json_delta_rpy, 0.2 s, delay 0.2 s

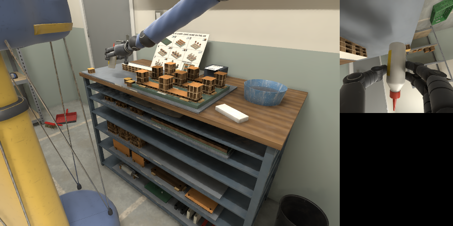R 612 -46 1017, 40 82 -40, -81 52 26, 39, tips 0 -32 176, 15 30 178, -15 29 178. Base. Camera -487 -734 1267, 85 24 -46, 28 -96 1

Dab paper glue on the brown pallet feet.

{"arm": {"position": {"x": -19.2, "y": -29.1, "z": 10.6}, "rotation": {"roll": 8.0, "pitch": 17.8, "yaw": -7.8}, "grip": 0.16}}
